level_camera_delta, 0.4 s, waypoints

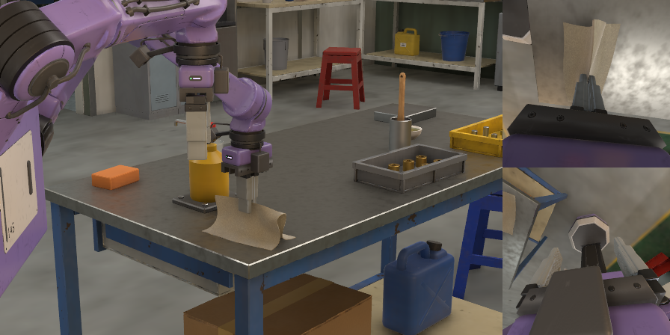R -81 307 1239, 0 100 0, 0 0 -100, 94. L -12 517 1574, -1 100 0, 71 1 70, 2. Camera 1398, 0 27 96, 100 1 0

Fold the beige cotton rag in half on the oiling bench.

R500500499 L500498500500499499498
